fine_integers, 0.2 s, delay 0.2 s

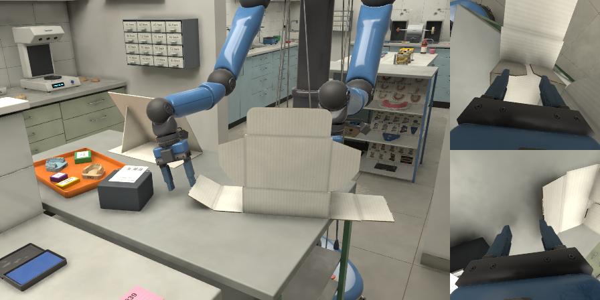R 628 -317 38, 10 28 -95, -10 96 27, 59. L 577 98 87, 2 1 -100, 99 13 2, 64. Base. Camera 1575 104 526, -90 -27 -35, -28 96 -2
62758,-31654,3823,-1269,29933,4288,5856,57744,9760,8696,20685,23492,352,6376,0,0,0

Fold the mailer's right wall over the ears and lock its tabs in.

62457,-27148,7508,-366,27974,8971,6018,58013,9812,7168,20725,23490,144,6447,1,13,14
